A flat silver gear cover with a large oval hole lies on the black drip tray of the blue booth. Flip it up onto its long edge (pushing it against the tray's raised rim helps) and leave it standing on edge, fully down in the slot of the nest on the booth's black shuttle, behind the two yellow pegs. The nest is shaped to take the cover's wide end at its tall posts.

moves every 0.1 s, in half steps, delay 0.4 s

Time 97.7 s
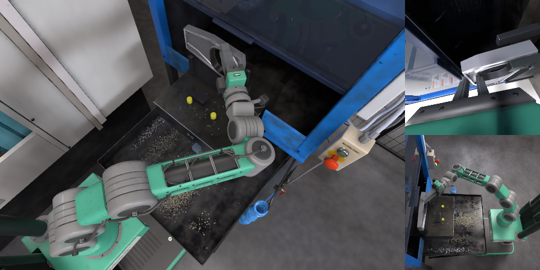C566 R514640383483496598496600503020e460627275

R505506493
R503508495
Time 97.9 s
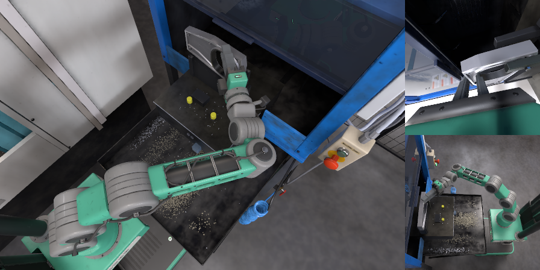C566 R515640383483496599496600503020e461627275

R502508497
R502508497
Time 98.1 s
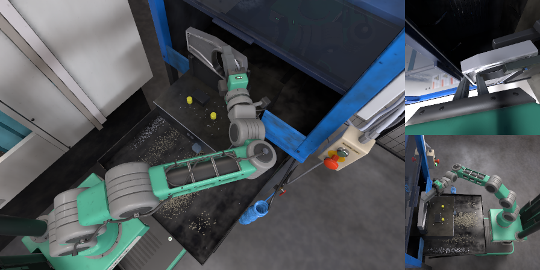C566 R515641382484496599496600503020e461627275

R501506498
R498506499
